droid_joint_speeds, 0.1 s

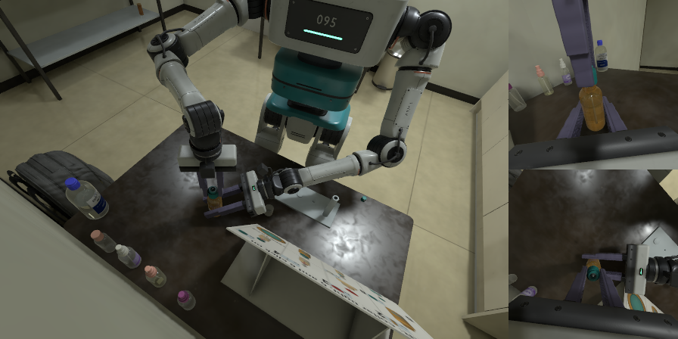R joints 72 27 -74 81 -107 95 -154, 525 -139 119, 0 0 -100, -43 90 0, 29. L joints 32 10 -66 73 -140 8 -6, 537 -156 36, 54 -79 -31, -82 -57 0, 41. Torso joints 366. Base. Camera 828 73 695, -58 -19 -79, -38 92 6

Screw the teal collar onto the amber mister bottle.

[0.00, 0.00, 0.00, 0.00, 0.00, 0.00, 0.00, 0.80, 0.00, 0.00, 0.00, 0.00, 0.00, 0.00, 0.00, 0.72, 0.000, 0.000, 0.000, 0.00]
